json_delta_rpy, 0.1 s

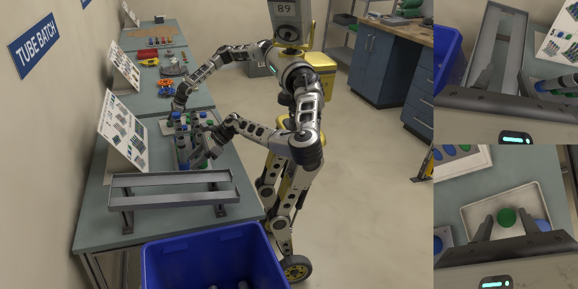R 572 -322 851, 50 3 -87, 7 -100 0, 56. L 476 266 999, 76 5 -65, 6 -100 0, 53. Base. Camera 482 1165 1665, -9 -83 -55, -99 13 -4

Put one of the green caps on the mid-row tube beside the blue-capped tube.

{"right": {"position": {"x": 0.0, "y": -0.3, "z": -1.0}, "grip": 0.15}}
